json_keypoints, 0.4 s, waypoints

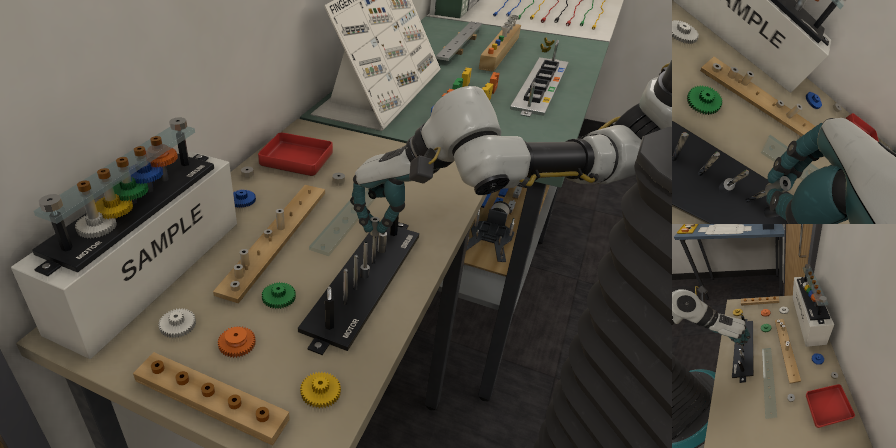R 344 -360 90, 3 -2 -100, 72 -70 4, 4, tips 16 36 124, 23 54 125, 7 55 125, -10 43 56, -22 42 51. Base. Camera 605 302 608, -23 -77 -59, -96 28 0
{"arm": {"points": [340.5, -357.6, 209.8, 335.4, -352.3, 89.5, 352.2, -368.6, 90.3], "thumb": [16.0, 36.1, 123.7], "index": [23.4, 54.2, 125.5], "middle": [6.9, 54.9, 124.7], "ring": [-9.9, 42.8, 56.2], "little": [-21.6, 41.5, 50.7]}, "base": [0.0, 0.0, 0.000]}

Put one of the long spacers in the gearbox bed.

{"arm": {"points": [340.9, -356.9, 200.3, 336.9, -352.9, 80.0, 351.2, -366.8, 80.7], "thumb": [17.1, 50.9, 118.2], "index": [22.0, 45.5, 121.7], "middle": [5.7, 48.8, 121.4], "ring": [-10.0, 43.0, 56.1], "little": [-20.9, 40.8, 51.1]}, "base": [-0.1, 0.3, 0.001]}
